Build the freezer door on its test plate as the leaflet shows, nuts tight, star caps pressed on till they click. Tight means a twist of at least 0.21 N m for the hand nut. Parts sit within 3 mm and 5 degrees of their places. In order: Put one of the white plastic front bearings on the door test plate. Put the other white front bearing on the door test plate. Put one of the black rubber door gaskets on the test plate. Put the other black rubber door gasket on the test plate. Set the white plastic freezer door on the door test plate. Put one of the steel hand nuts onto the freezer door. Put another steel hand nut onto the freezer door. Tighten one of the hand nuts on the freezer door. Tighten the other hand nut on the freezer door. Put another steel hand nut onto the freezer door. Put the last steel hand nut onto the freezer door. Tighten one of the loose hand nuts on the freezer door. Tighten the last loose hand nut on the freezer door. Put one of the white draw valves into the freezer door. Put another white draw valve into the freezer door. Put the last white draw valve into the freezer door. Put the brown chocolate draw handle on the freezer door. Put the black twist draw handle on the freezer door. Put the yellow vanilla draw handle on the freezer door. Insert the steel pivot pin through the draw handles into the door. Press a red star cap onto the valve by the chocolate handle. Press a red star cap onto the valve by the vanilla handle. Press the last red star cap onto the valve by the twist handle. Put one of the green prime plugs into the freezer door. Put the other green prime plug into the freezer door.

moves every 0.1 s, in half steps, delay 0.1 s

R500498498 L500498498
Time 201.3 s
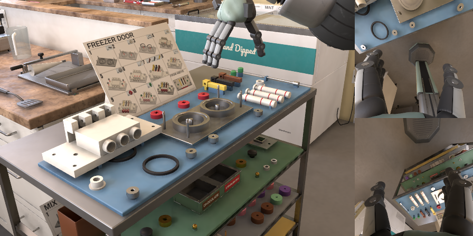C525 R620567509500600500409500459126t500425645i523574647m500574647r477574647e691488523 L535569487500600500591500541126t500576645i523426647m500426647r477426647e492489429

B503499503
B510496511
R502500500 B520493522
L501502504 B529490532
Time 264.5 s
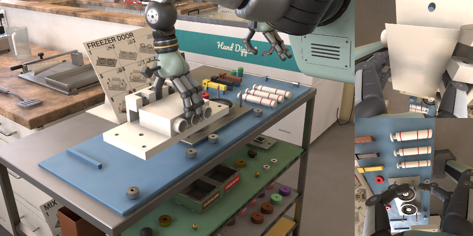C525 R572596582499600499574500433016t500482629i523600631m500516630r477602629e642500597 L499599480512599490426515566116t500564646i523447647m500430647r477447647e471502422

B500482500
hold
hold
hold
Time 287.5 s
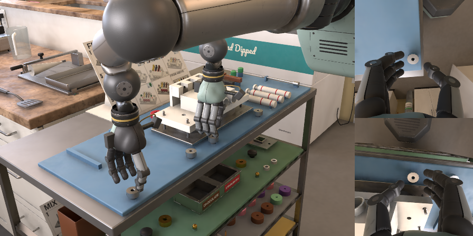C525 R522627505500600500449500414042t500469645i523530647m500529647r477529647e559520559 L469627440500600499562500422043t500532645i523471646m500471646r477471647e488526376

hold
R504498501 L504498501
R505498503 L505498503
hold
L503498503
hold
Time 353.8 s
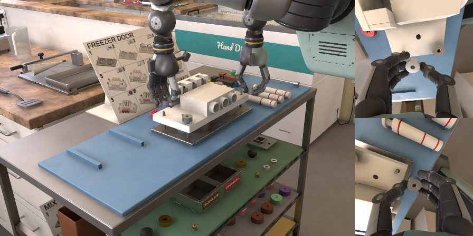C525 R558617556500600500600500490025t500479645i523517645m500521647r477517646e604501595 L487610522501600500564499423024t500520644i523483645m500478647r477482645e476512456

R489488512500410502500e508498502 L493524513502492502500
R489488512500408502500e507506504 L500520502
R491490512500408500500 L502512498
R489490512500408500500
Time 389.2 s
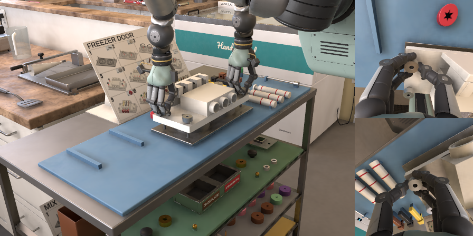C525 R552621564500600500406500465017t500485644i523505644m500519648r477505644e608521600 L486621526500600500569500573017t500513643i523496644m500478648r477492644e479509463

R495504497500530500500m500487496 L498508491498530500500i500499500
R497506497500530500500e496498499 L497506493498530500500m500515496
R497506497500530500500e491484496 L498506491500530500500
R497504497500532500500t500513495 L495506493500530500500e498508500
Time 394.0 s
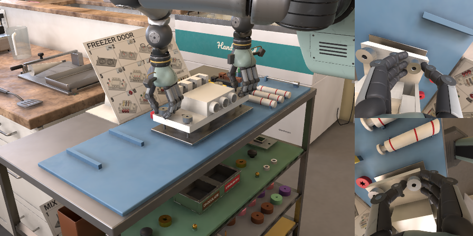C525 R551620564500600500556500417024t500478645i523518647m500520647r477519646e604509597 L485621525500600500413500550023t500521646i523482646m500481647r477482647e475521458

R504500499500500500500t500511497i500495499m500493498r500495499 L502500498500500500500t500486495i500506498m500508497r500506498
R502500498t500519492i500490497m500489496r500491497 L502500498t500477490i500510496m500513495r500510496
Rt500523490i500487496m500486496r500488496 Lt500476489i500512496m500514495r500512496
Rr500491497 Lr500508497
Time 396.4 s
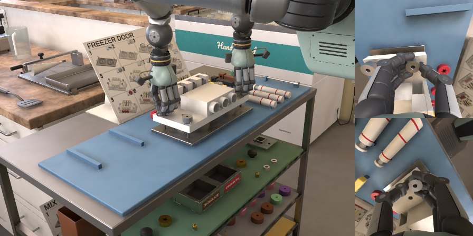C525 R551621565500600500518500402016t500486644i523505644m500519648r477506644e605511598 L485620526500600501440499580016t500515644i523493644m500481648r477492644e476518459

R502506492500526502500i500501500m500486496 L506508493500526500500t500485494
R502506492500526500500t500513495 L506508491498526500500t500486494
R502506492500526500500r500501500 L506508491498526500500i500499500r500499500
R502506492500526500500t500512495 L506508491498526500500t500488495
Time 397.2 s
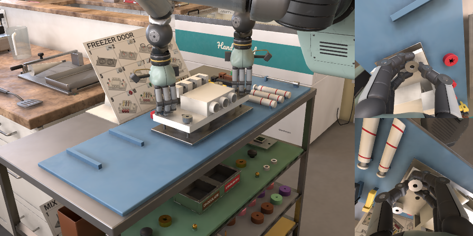C525 R552621565500600500484500401016t500485644i523506644m500519648r477507644e606513598 L485620526500600501470499595016t500514644i523493644m500480648r477493644e477516459

R499506494500524500500e494504499 L504510491498526500500
R500506492500524500500 L505510489498524500500t500486494i500500499m500516495r500500499
R500506492500524500500t500513495 L505512489500526500500t500488495i500499500m500516495r500499500
R500506492500526500500i500501500m500486496r500501500 L503510488500526500500i500498501m500515496r500498501
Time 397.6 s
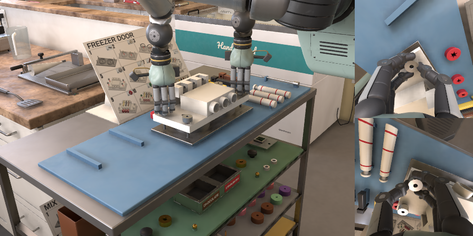C525 R552621565500600500468500405016t500486644i523505644m500520648r477506644e606513598 L486620527500600501487499599016t500514644i523494643m500480648r477494643e477515460

R500506492500526500500 L503510488498526500500t500487495i500499501m500515496r500499501
R498506491500526502500t500512495 L502510490498526500500t500485494i500501500m500515495r500501500
R498506491500526502500 L502508490498526500500m500516495
R497506493500526500500t500513495 L500508490498526500500t500485494i500501500r500501500
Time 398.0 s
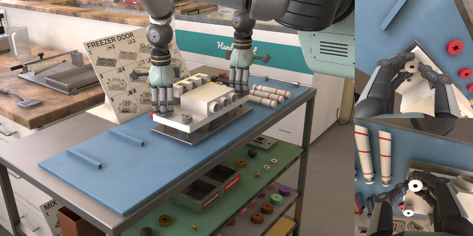C525 R552621565500600500453500412016t500485644i523506644m500519648r477507644e606515599 L486620527500600501503499600016t500513644i523494644m500479648r477493644e477514460

R497506493500526500500t500514495m500486496r500499500 L500510490498526500500t500486494
R497506493500528502500t500498501i500505502m500495498r500505502 L501510488498528500500t500502501i500494503m500505499r500495503
R497506493500526500500t500504498i500502501m500493497r500502501 L501508488500528500500t500497499i500497502m500507498r500497502
R497504493500526500500t500511496i500499500m500489497r500498500 L500508490500526502500t500491497i500501500m500510497r500501500
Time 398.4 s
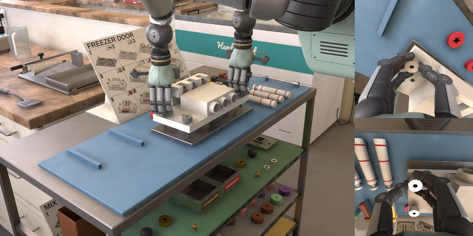C525 R552621564500600500440500420018t500484644i523508645m500519648r477508645e607515599 L486620526500600500518500598018t500515644i523491645m500479648r477492645e478513461

R497504495500526500500t500518493i500494498m500487496r500493498e496502499 L500506492500526502500t500485494i500505498m500511496r500504498
R497502497500526502500t500520491i500493497m500486496r500493497 L499504494500526500500r500504498e505492507
R497502495500526502500i500495498 L495504493500524500500
R495504493500526500500t500516492i500498499m500485495r500499499 L494506490500524500500
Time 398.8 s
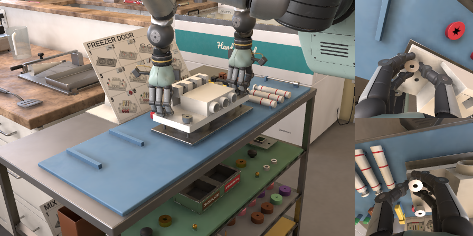C525 R552621565500600500426500433016t500487643i523502643m500520648r477502643e607516599 L487621526500600501538499593015t500513644i523495644m500480647r477495644e478511461

R495504493500526500500t500514494m500485495 L491506494500524502500
R494504492500526500500t500513495i500501501m500486496r500501501 L491506494498522502500t500490496
R493504494500526500500m500485496 L491506496498522500500i500500501
R493504494502526500500 L491504496500524500500m500509498
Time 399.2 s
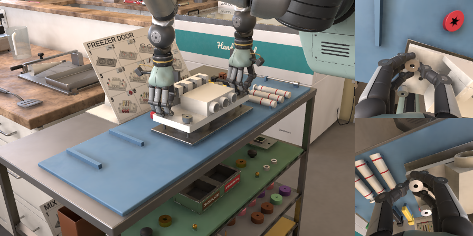C525 R552621564500600500416500446017t500486643i523503643m500520647r477503643e607517599 L487621526501600500553500585014t500513644i523494644m500481647r477495644e479510462

R493504494502526502500 L491502496500524502500t500490496i500501500
R493508496500530502500m500486496 L491504496500524502500t500491497r500499501
R494506499500530500500t500514495 L490506498500524500500
R492504498502528500500t500514495 L490504498500524500500i500501499
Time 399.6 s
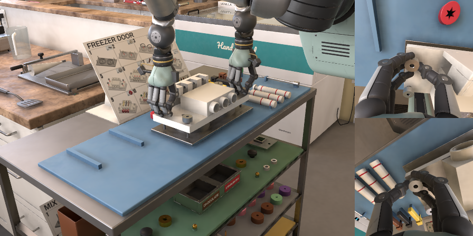C525 R552621564500600500408500461017t500486644i523503643m500521648r477503644e607518599 L487621525501600500566500575017t500514644i523493645m500479647r477494645e479509463

R492504498502528500500i500501500m500486496r500501500 L490504498502526502500
R495504497502530502500t500513495i500502500m500487496 L493504494500526502500
R497504497502536502500t500512495m500488496r500502500 L495506493500524500500t500491497m500511497
R497504493502534502500i500502501r500502501e496504499 L495506493500522500500e498508500
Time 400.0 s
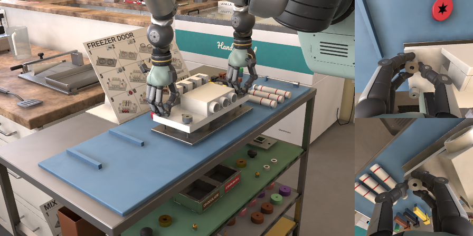C525 R552621565500600500403500476016t500486644i523504643m500519647r477504643e608519600 L486620526500600500578500562018t500514644i523494644m500478647r477494645e480508463

R498504489502530502500t500510496i500501501m500489497r500501501 L496508491500524500500e495516497
R496504489500528500500t500498501i500506503m500499500r500506503 L496510491500526500500e496514499
R496502489500528500500t500503500i500503502m500496499r500503502 L495510493500526502500
R496502489500528502500t500508497i500500501m500493498r500499500 L495510493502528502500t500489496i500501500m500512497
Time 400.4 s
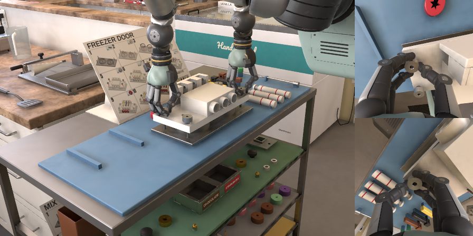C525 R552621565500600500400500494019t500483645i523508646m500519647r477508646e607519600 L486621526500600500587500550018t500514644i523494644m500479647r477494645e479509463

R498502489500528502500t500513495i500498499m500492498 L495508495502528500500
R497502493502526500500t500513495i500497498 L495504495500526500500
R495500497502516500500t500511496r500498499 L495502495500520500500
R494498499t500507498i500499500m500493499r500500499 L497500495t500492497i500499500m500508498
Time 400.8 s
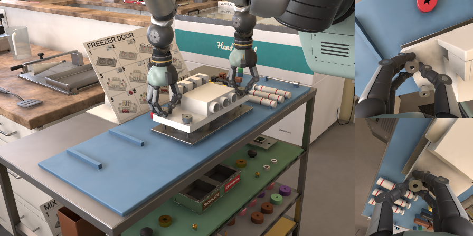C525 R552621564500600500400500509017t500485644i523505645m500520647r477506645e608520600 L486621526501600500592500539018t500515644i523495644m500479647r477494645e479508463

Rt500503499i500502501m500498499r500502500 Lt500497499i500498500m500503499r500498500
Rt500499500i500504501m500500499r500503501 Lt500501500i500497501m500501500
Rt500499500i500505501m500501500r500505502 Lt500502500i500495501m500499500r500495501
Rt500500499i500505501m500501500r500505501 Lt500501500m500498500
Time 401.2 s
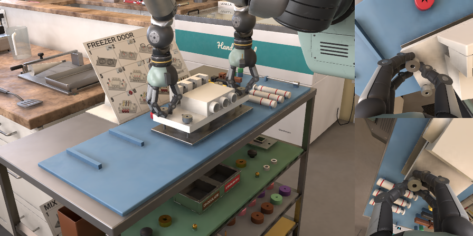C525 R552620564500600500401500510021t500482645i523508645m500520647r477508645e608520600 L486621525500600500594500535020t500517645i523492645m500479647r477492645e479508462

Rt500499500i500506501m500503500r500506501 Lt500502500i500494501m500497500r500494501
Rt500497499i500507500m500504500r500507500 Lt500503500i500493501m500496500r500493501
Rt500493500i500511501m500507500r500511501 Lt500507500i500489501m500493500r500490501
Rt500490500i500512501m500508500r500512501 Lt500510499i500489500m500492499r500489500
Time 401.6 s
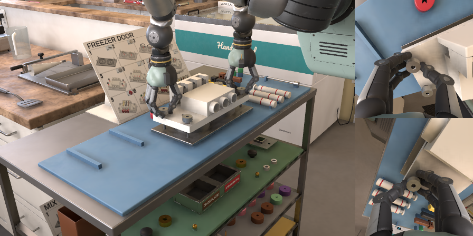C525 R551621564500600500401500511027t500479645i523514646m500523647r477514646e608520600 L486621525500600500594500534027t500520645i523485646m500475647r477485646e479508462

Rt500494500m500505499r500509500 L500500498t500507499i500491500m500495499r500491500
Rt500498500i500505500m500501500r500505500 Lt500504500m500499500
Rm500499500 Lt500501500m500501500
Rm500498500 Lm500502500
Rm500497500 Lm500503500
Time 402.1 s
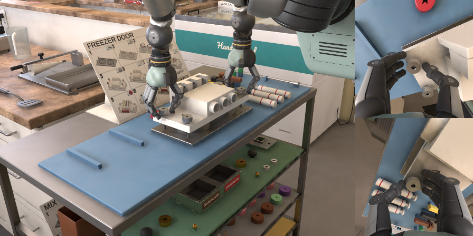C525 R551621564500600500401500511037t500473645i523525647m500528647r477525647e608520600 L486621525500600500594500535039t500527645i523475646m500471647r477475646e479508462

Lm500503500
Lm500503500
hold
Rt500502500i500498500m500498500r500498500 Lt500499500i500501500r500501500
Rt500505500i500495500m500495500r500495500 Lt500495500i500504500m500504500r500505500
Rt500508500i500491500m500492500r500491500 Lt500492500i500508500m500507500r500508500
Rt500511500i500489500m500490500r500489500 Lt500490500i500510500m500510500r500510500
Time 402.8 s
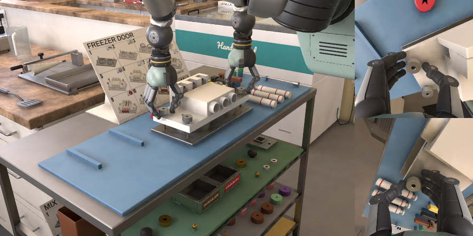C525 R551621564500600500401500511030t500475645i523522647m500523647r477522647e608520600 L486621525500600500594500535032t500525645i523477646m500476646r477477646e479508462

Rt500505500i500495500m500495500r500495500 Li500507500m500505500r500503500
Rt500499500i500495500m500500499r500495500 Lt500495498i500500499m500503498r500500499
Rt500509496i500496498m500494498r500496498 Lt500485495i500506498m500510497r500507498
R500500498t500518493i500491497m500489497r500492497 Lt500479491i500509497m500514496r500511497
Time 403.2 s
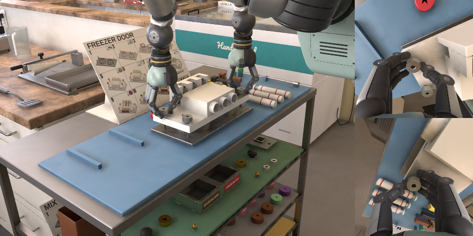C525 R551620564500600501401500511022t500479645i523515647m500519647r477515647e608520600 L486621525500600500594500535023t500519645i523484646m500479647r477483646e479508462

Rt500525489i500489495m500486495r500489495 Lt500479491i500509497m500515496r500511497
Rt500522490m500487496r500492497 L495500503t500481491i500507498m500514496r500508497
R496502499t500520491i500495498m500484495r500495498 Li500507498m500516495r500505498
R494506501500504500500 L493504505500502500500t500483492i500504499
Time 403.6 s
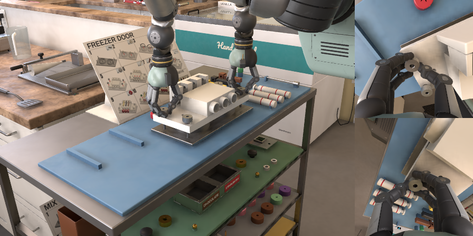C525 R553620564500600501401500510016t500487643i523503642m500521647r477504642e608520600 L487621524500600500594500534014t500512642i523493643m500481647r477495643e479508462

R492508500500510500500m500483494r500499500 L491504504500506500500r500502500
R492508500500514500500t500516493m500483495 L491504504502512500500i500503499
R492510500500518500500i500500501 L491504504502514500500m500516495
R492510500500522500500 L493504505502516500500t500485493
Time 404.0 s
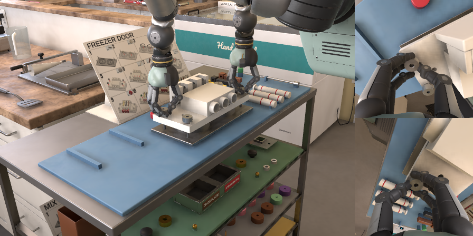C525 R553620564500600501401500516016t500487642i523502642m500521647r477503642e608520600 L487621524500600500596500527013t500511642i523493644m500480647r477497642e480508463

R492510500500522500500 L490504506502518502500m500516495r500499500
R492510500500524500500 L491504504502520502500t500486494i500503499m500516495r500499501
R491510502500526500500t500515494i500501500m500483495r500501501 L491506504502520500500t500487494
R491510504502528500500 L491506504502520500500
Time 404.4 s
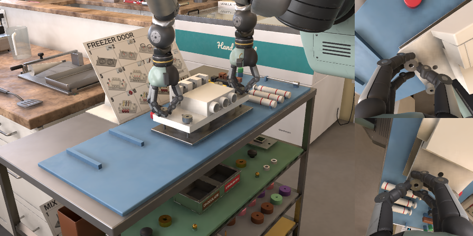C525 R553620563500600500403500526017t500487642i523502643m500521647r477503642e608521600 L487621524500600499599500517014t500511642i523494643m500479648r477496642e480507464

R493510505502528500500e493502496 L490506506504520501500t500487495
R492510506502526500500 L490506506504518501500t500488495m500517495
R492508506502520498500 L490504506504516501500t500487495
R494506507502514498500 L490502506
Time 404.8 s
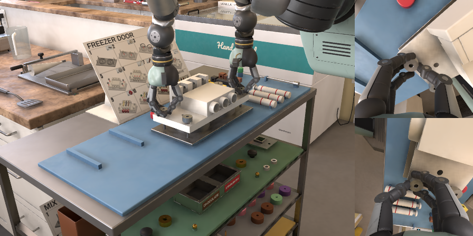C525 R552620563499600499408500540016t500486643i523503643m500520647r477504643e608521600 L487621524500600498600500505016t500512642i523495643m500479648r477496643e481506465

R498502508t500511496i500501501m500489497r500501500 L492500506t500490496i500498500m500513496r500498500
Rt500504499i500502501m500498500r500502501 Lt500496499i500497501m500505499r500498501
Rt500499500i500504501m500502500r500503501 Lt500500499i500496501m500499500r500496501
Rt500499500r500504501 Li500496501
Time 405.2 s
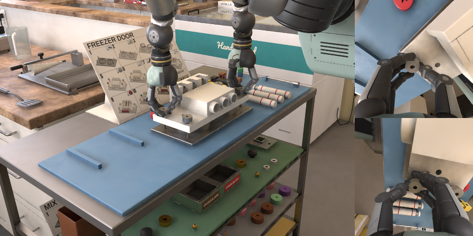C525 R551620563500600500410500544016t500484644i523504644m500518647r477505644e607521600 L486621525500600499600500501018t500515644i523493643m500480647r477494644e481506464

R501500506t500499500i500505501m500502500r500505501 Lt500500499i500496501m500498500r500496501
Rt500499499i500505500m500503500r500505500 Lt500501500i500495501m500498500r500495501
Rt500497499i500507501m500504500r500507501 Lt500503500i500494501m500497500r500493501
Rt500493499i500512501m500507499r500512501 Lt500507500i500490501m500495499r500488501
